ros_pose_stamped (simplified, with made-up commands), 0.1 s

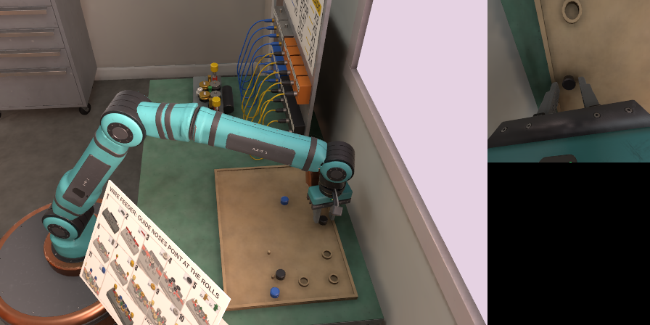R 748 -534 40, 0 0 -100, -98 21 0, 38. Base. Camera 192 -1101 1018, 32 63 -71, 90 -44 2
pose: {position: {x: 0.7478, y: -0.5342, z: 0.0402}, orientation: {x: 0.628, y: -0.778, z: 0.002, w: 0.001}}
gripper: {position: 0.0377}
base: {forward: 0.0000, left: 0.0000, turn_left: 0.000}

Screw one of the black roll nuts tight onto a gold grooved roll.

pose: {position: {x: 0.7480, y: -0.5339, z: 0.0324}, orientation: {x: 0.628, y: -0.778, z: 0.001, w: 0.000}}
gripper: {position: 0.0372}
base: {forward: 0.0000, left: 0.0001, turn_left: 0.000}
